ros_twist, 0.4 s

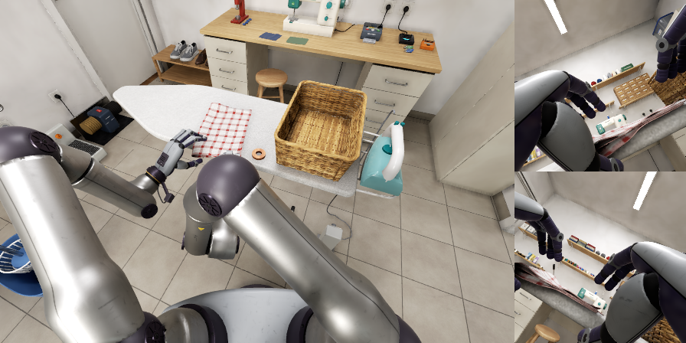R 476 93 893, 89 -2 -46, 46 -4 88, 67, tips 16 10 137, 26 93 138, 6 94 137, -16 94 134. L 555 197 896, 66 -60 -46, -42 22 -88, 71, tips 17 -8 137, 27 -95 138, 6 -95 138, -16 -96 134. Camera 45 0 1436, 61 0 -79, -1 -100 0

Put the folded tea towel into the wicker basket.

right_twist: {linear: {x: 0.011, y: -0.020, z: -0.001}, angular: {x: -0.02, y: -0.04, z: -0.11}}
right_gripper: {position: 0.070}
right_thumb: {thumb_x: 0.000, thumb_y: 0.000, thumb_z: 0.000}
right_index: {index_x: 0.000, index_y: 0.000, index_z: 0.000}
right_middle: {middle_x: 0.000, middle_y: 0.000, middle_z: 0.000}
right_ring: {ring_x: 0.000, ring_y: 0.000, ring_z: 0.000}
left_twist: {linear: {x: 0.002, y: 0.000, z: -0.009}, angular: {x: 0.00, y: 0.00, z: 0.00}}
left_gripper: {position: 0.073}
left_thumb: {thumb_x: 0.000, thumb_y: 0.000, thumb_z: 0.000}
left_index: {index_x: 0.000, index_y: 0.000, index_z: 0.000}
left_middle: {middle_x: 0.000, middle_y: 0.000, middle_z: 0.000}
left_ring: {ring_x: 0.000, ring_y: 0.000, ring_z: 0.000}
